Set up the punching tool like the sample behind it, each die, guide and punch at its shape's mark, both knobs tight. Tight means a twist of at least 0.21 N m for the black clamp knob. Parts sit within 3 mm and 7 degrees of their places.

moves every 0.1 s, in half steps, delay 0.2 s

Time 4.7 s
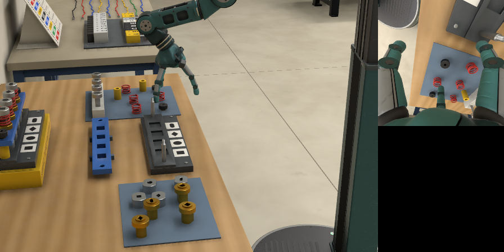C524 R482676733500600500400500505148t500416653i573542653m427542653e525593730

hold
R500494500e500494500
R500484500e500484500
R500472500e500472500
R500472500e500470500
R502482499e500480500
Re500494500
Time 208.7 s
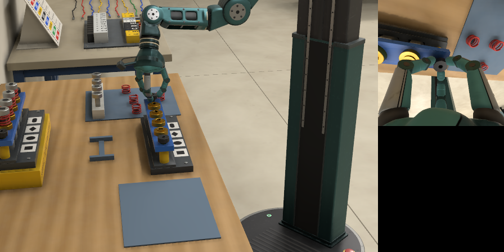C524 R468671710505599512535487593025t500478652i517510652m482511652e536609733

R500498500500598503500
R500498500500576503500
R499498498500544503500
Rt500514493i484489491m518488490
Rt500512494i486490492m516489491
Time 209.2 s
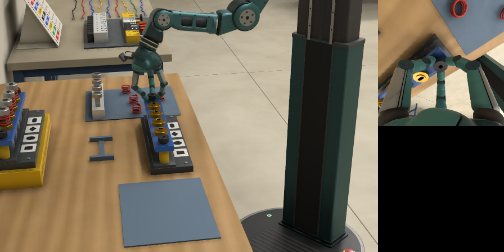C524 R468671710511599505589488544025t500479652i517510652m481511652e541613732

Rt500514493i484489491m518488490
Rt500509496i490493495m512492494
Rt500503499i496498499m504497499
R499498498500490500500t500499500i501500500m499500500
R502498499500452500500t500499500
R502500499502410499500t500498499i501501499m499501499
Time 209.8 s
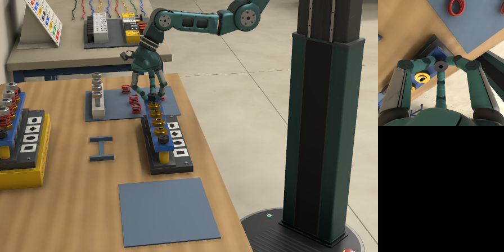C524 R468671710510599505589488544027t500478652i518510652m481511652e541613732

R502500499502388499500t500498499i501501499m498501499
R502498499500384500500t500497500i502501499m497502500
R500498500499386498500t500499500
R500500500499386498500i502501500
R500500500500384500500i502501500
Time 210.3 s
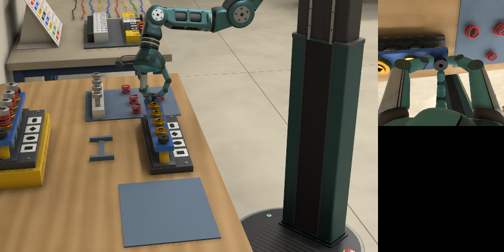C524 R468670709502599513519487597034t500474651i521512651m478513652e535609733

R501500502500384500500t500499501i502501501
R501500502499384498500i502501501
R501498502499384498500m499501501
R500498500500386500500
R500500500500386500500t500499500
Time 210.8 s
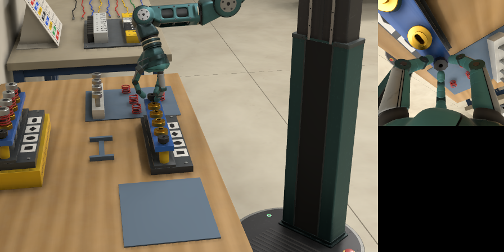C524 R468670710490599508427488567037t500473652i523513652m477513652e524599731

R502500499502384499500
R500498500502384499500
R500498500500384500500
R500498500500384500500
R501500502500384500500
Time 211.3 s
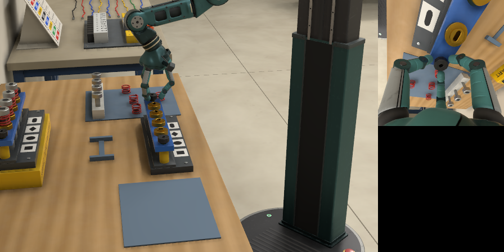C524 R468670710488599496404487474039t500472652i523514652m476514653e518590725

R500500500501384502500
R500500500501384502500
R499500498503384500500
R499500498500386500500
R499502498500386500500
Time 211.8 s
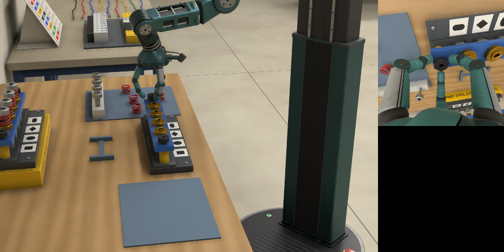C524 R468670710497599488473487405039t500472652i523514652m476514653e526598722

R500502500501384502500
R500500500501384502500
R502500499500384500500
R500500500500386500500
R500502500498384501500
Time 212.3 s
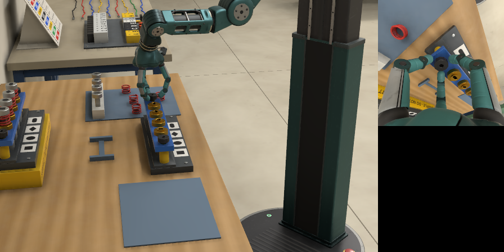C524 R468670709509599491567487427039t500472652i523514652m476514653e536608725

R500502500498388501500
R500502500498404501500
R500500500500424503500
R498500501501456502500
R500500500500482500500
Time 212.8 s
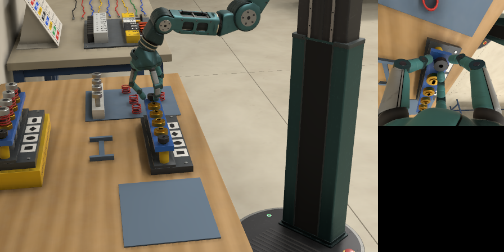C524 R468670710512599501599488506039t500472652i523514652m476514653e541612730

hold
hold
Rt500502500i498499500m503498500
R501500502500502500500t500504500i496497500m505497500
R500500500500504500500t500504500m505497499
R500500500500514500500t500504500i496497500m505497499
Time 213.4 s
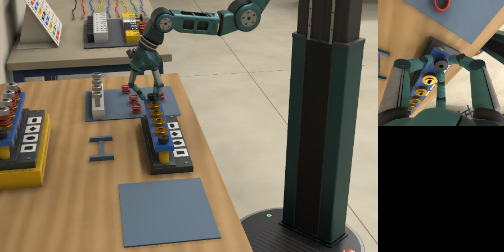C524 R468670710512599502598488514036t500473652i523513653m477513653e541613730

R500500500500550500500t500504500i496497500m501499500
R501500502500590500500t500504500i500500499
R501500502500610500500t500506498i492495496m509495496
R501500502500614500500t500512494i484491491m518489490
R500500500502616499500t500518491i478487487m525486485
